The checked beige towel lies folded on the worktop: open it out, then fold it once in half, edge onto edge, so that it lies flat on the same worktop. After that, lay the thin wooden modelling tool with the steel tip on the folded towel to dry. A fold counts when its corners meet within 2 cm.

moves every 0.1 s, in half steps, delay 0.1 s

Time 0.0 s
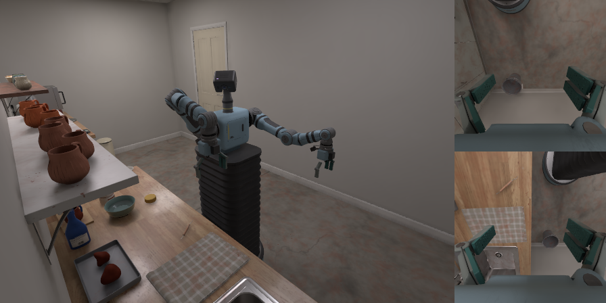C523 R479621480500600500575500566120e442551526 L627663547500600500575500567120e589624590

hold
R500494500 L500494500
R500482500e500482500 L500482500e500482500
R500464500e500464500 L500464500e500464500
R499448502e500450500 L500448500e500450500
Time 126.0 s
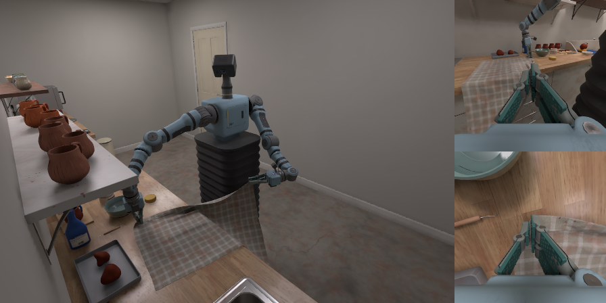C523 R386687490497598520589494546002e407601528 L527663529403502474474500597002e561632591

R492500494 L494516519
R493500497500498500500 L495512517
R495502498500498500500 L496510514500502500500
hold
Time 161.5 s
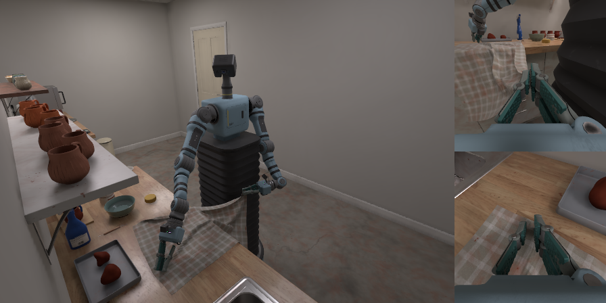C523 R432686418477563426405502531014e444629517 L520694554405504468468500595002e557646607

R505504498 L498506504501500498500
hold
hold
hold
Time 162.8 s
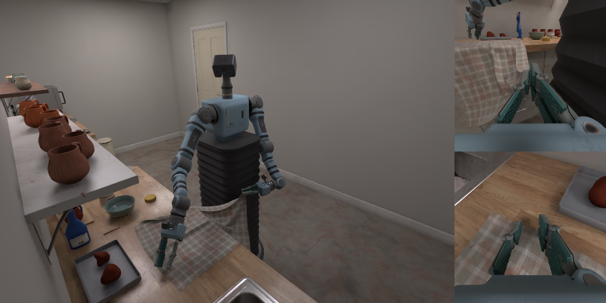C523 R435682421478565427405504532031e438630521 L519696554405505468468500595002e556647608

R523472556528512477510
R525480557532512477500
R523484556532512477509
R525484557533514475500
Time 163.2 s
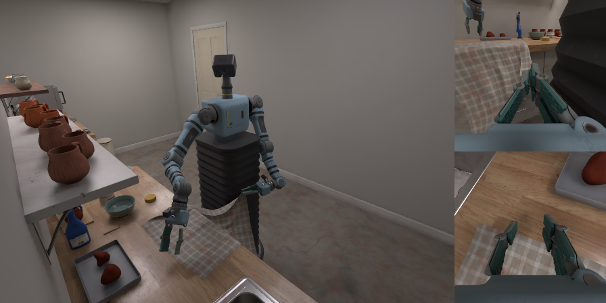C523 R440676433483579440409511540049e428625523 L519695554405505468468500595002e556647608

R522484558530514476509
R522484558530512476500
R523486563532512477514
R526488575534514482500
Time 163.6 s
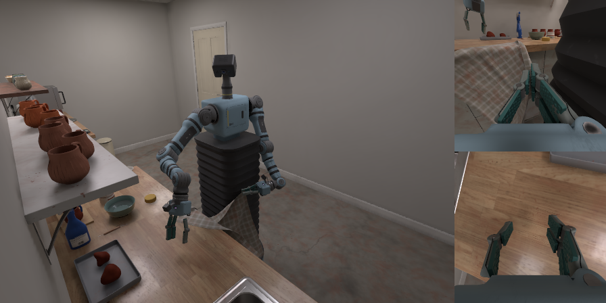C523 R445673444492591459416516551065e422619522 L519696554405505468468500595002e556647608

R531492588535512489521
R533498602538512493500
R533504609540512494520
R533508613538512497500
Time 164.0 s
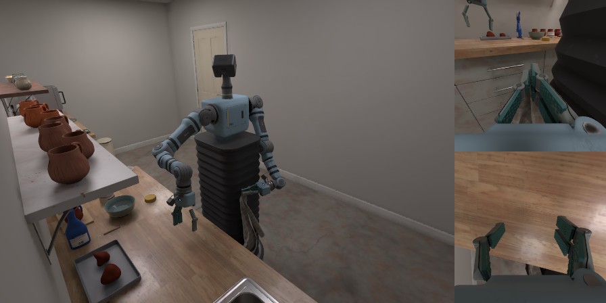C523 R451671461498598481422511562094e418614522 L519696554405506468468500595002e556647608

R531512617536512498512
R530520616532512501500
R528524620529514504506
R525528616524516504500
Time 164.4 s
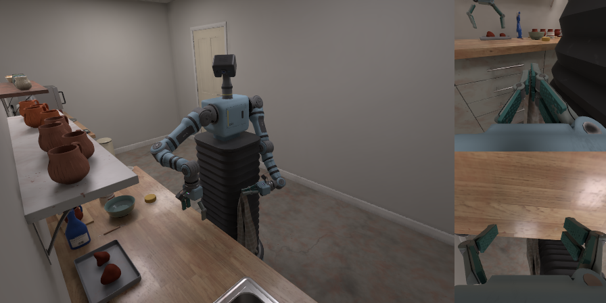C523 R457674484498600503428497570113e416614524 L519696554405506468468500595002e556647608

R521532615523518503500
R518534608519522502500
R515536603513526499500
R511540588511526500500
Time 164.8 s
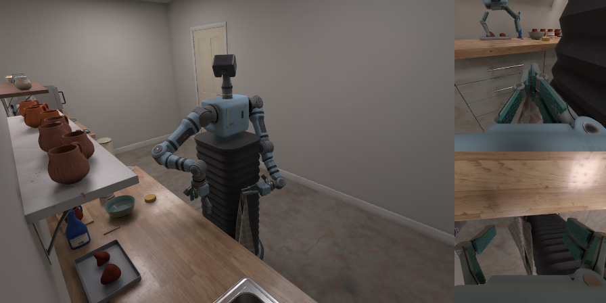C523 R462681507497599516438485577118e414619530 L519696554405506468468500595002e556647608

R508546571508522501500
R503552547503512503500
R499556526498504504500
R499548513496500505500
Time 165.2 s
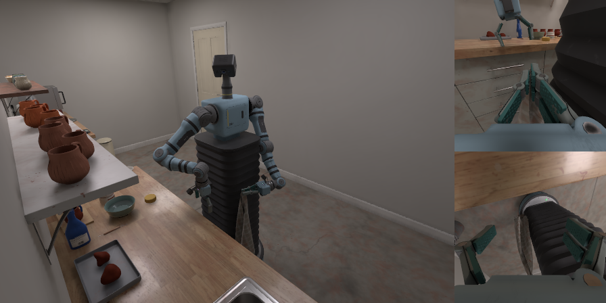C523 R464690521498598521450481585118e413628540 L519696554405506468468500595002e556647608

R499538508
R498520504
R499506502
hold
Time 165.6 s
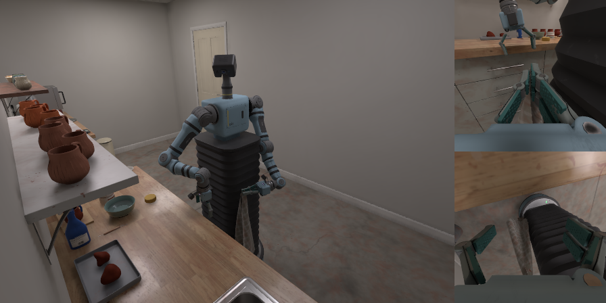C523 R463698523497598519451482585118e416635547 L519696554405506468468500595002e556647608

hold
hold
hold
hold
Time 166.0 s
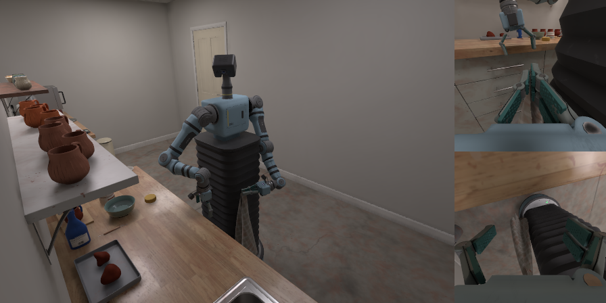C523 R463698523496598519451482585118e416635547 L519696554405506468468500595002e556647608

hold
R500500500
hold
hold
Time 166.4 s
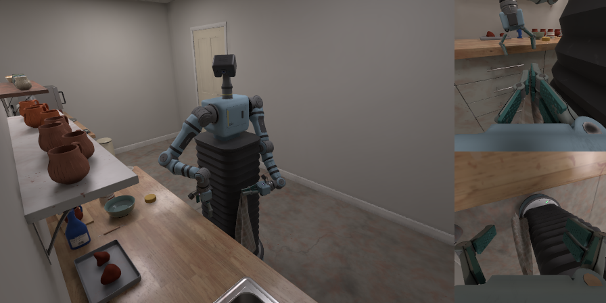C523 R463698523496598519451482585118e416635547 L519696554405506468468500595002e556647608

hold
hold
hold
hold
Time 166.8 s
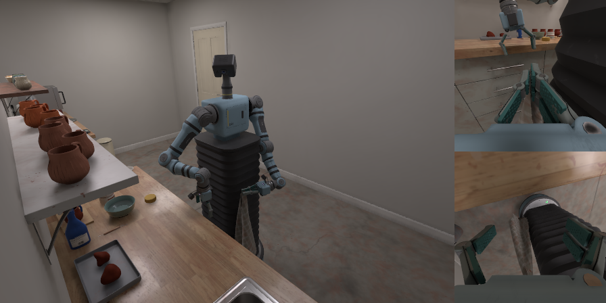C523 R463698523496598519451482585118e416635547 L519696554405506468468500595002e556647608

hold
hold
hold
hold
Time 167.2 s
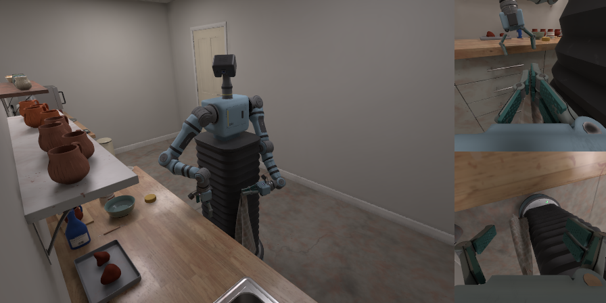C523 R463698523496598519451482585118e416635547 L519696554405506468468500595002e556647608

hold
hold
hold
hold
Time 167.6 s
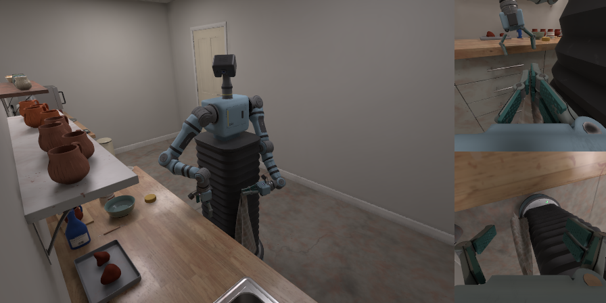C523 R463698523496598519451482585118e416635547 L519696554405506468468500595002e556647608

hold
hold
hold
hold
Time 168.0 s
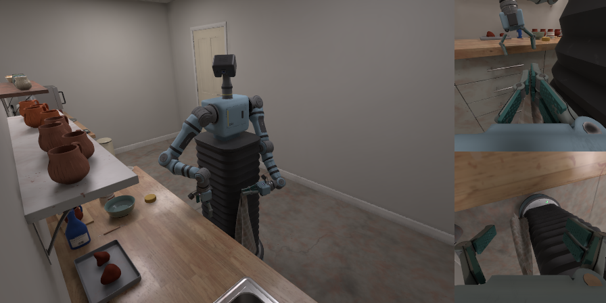C523 R463698523496598519451482585118e416635547 L519696554405506468468500595002e556647608

hold
hold
hold
hold
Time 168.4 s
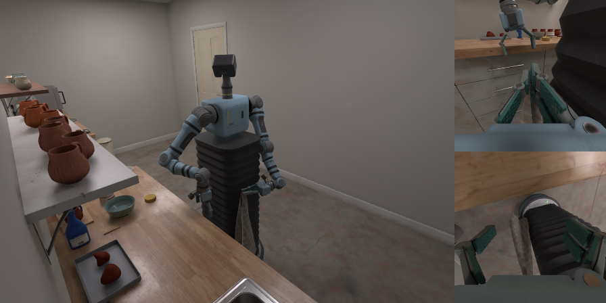C523 R463698523496598519451482585118e416635547 L519696554405506468468500595002e556647608

hold
hold
hold
hold
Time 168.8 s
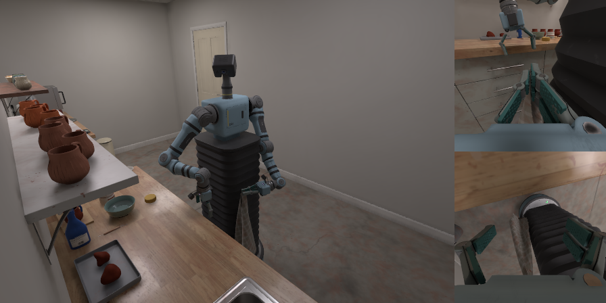C523 R463698523496598519451482585118e416635547 L519696554405506468468500595002e556647608

hold
hold
hold
hold
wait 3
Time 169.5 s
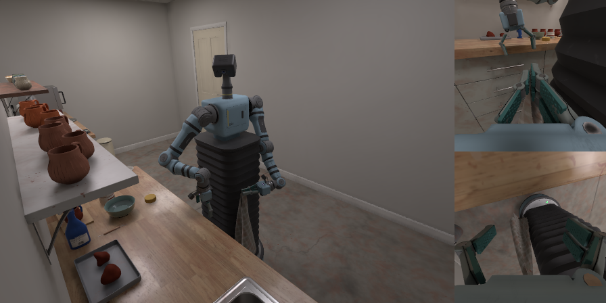C523 R463698523496598519451482585118e416635547 L519696554405506468468500595002e556647608

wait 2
R503492497499508502500 L508492497
R507482494497516503493 L516480494
R510472491497524503500 L526466490
R513464490497532503489 L532454486
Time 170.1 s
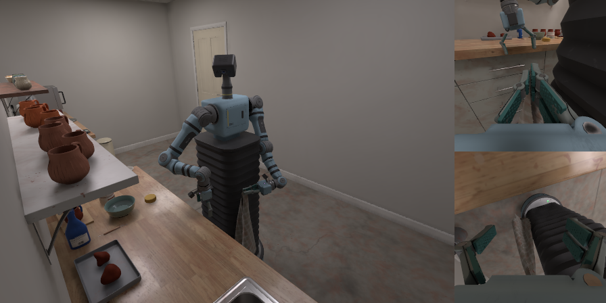C523 R464696522497598517458483589115e416635546 L522693553405506468468500595002e555647609

R514458489498538504500 L539446482
R515458487498540505495 L543438482
R515460487498538505500 L543434482498500504500
R516462488497536503496 L539430480
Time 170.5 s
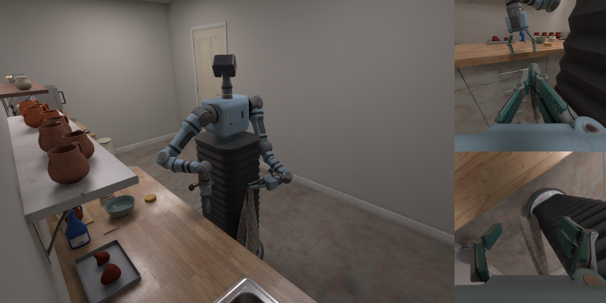C523 R467687520498599516483484597102e416631541 L530682550406507468468500595002e555649612

R517464486497538503500 L534426482
R518466484497538503497 L529422484498502504500
R518472484500538504500 L521420487
R515480485503538503500 L516420489498504504500
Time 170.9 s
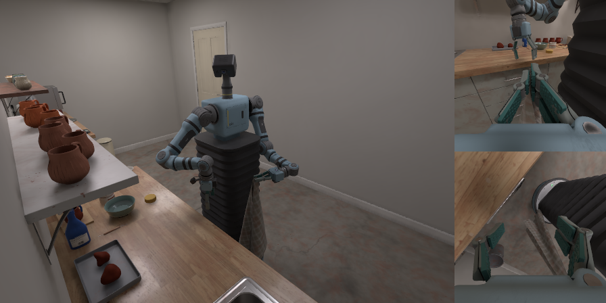C523 R471680517499599514510487599094e417628536 L537667546405506468468500595002e556648611

R515486487505536502497 L513418490
R514488489506536501495 L511416490498504504500
R513488490508536501500 L508416492498504504500
R511490490508538501497 L506416492498504504500
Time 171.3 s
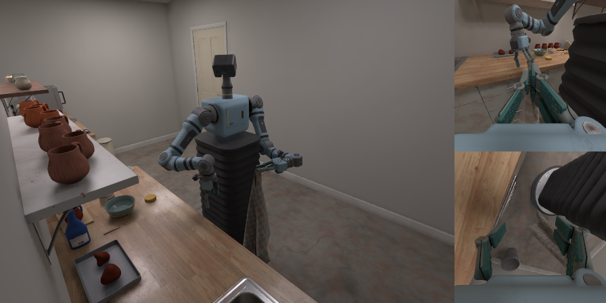C523 R473677514502598518536483592089e420629533 L539651544405506470470500595002e557647609

R512490488506538501500 L506416492498504504500
R514492489506538501500 L506418492498504504500
R514492489508538501497 L505416493498504504500
R515492487508536501495 L505414493498504504500
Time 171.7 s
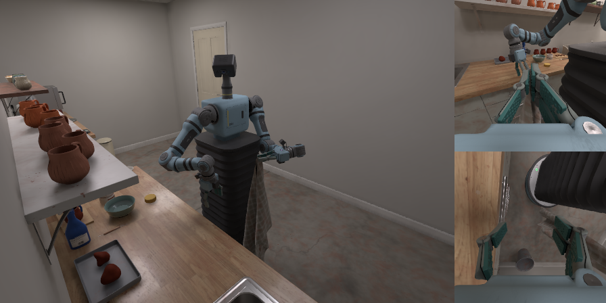C523 R476675512506597522559478577084e422629531 L540634543404505472472500596002e558645605

R515492487506536501500 L505414493
R515494487505536502497 L505416493498504504500
R514494489505538502500 L502418495
R516494489508538501500 L500418496498504504500
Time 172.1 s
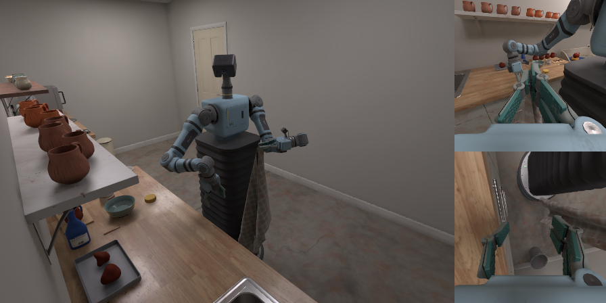C523 R479674509511596525578476558078e424629529 L542617541404504474474500597002e562640600

R516494489508538501497 L499420497498504504500
R516496488506536501495 L499422497
R516496489506536501500 L496424498499504502500
R517496490508538501500 L495424498501506503500
